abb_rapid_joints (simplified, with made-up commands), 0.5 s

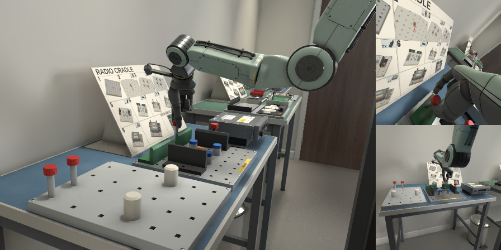R joints 54 17 84 -34 -84 64, 322 -521 921, -1 -1 -100, -50 -87 1, 13, tips 9 34 148, 30 78 150, 8 54 84, -13 51 74. Torso joints 789. Base. Camera 737 384 1157, -44 -87 -24, -90 44 5
MoveAbsJ [54.4,16.6,83.6,-34.1,-83.8,64.3], v10, fine, tool0;
g_MoveTo 13.3;
Set_thumb [9.5,33.5,148.4];
Set_index [30.2,77.9,149.6];
Set_middle [8.3,53.9,83.6];
Set_ring [-13.5,50.6,74.2];
Set_torso [789.5];
Set_base [0.0,0.0,0.0];

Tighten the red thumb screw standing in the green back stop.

g_MoveTo 0.6;
Set_thumb [14.4,56.6,146.5];
Set_index [29.3,54.7,144.4];
Set_middle [8.3,53.8,82.8];
Set_ring [-13.4,50.6,73.5];
Set_base [-0.1,0.0,0.0];
